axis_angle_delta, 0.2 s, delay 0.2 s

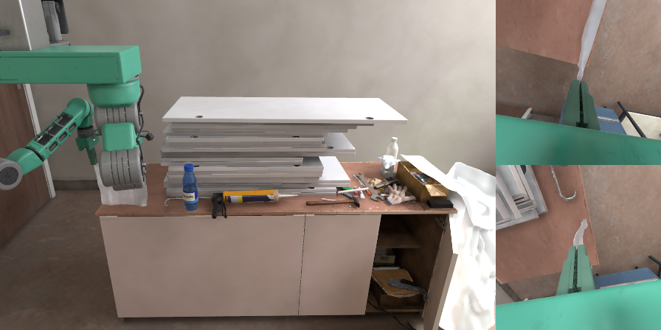R 378 -158 206, 0 -8 -100, -100 0 0, 2. L 378 26 205, 0 -7 -100, -100 0 0, 1. Base. Camera -1048 -608 817, 92 -1 -39, -1 -100 0

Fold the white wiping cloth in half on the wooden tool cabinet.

right position: 3.4 -0.2 -5.2; rotation: -0.99 0.04 0.10 4.6; gripper: 0.5
left position: 3.3 -0.1 -5.2; rotation: -0.94 0.17 0.31 1.3; gripper: 0.0
base: 0.0 0.0 0.0
